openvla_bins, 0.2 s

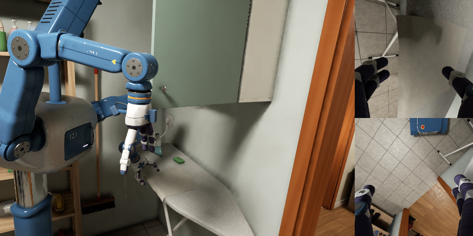R -105 102 643, -7 96 26, 29 -23 93, 126, tips 0 -75 146, 12 74 147, -12 74 147. L -156 331 1366, 44 73 51, 73 -63 26, 89, tips 0 56 146, 12 -50 147, -12 -49 146. Camera 1601, 7 -96 -26

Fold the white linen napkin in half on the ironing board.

128 128 128 128 128 128 255 128 128 128 128 128 128 128 128 128 122 130 129 134 128 119 145 128 124 128 128 134 128 128 133 128
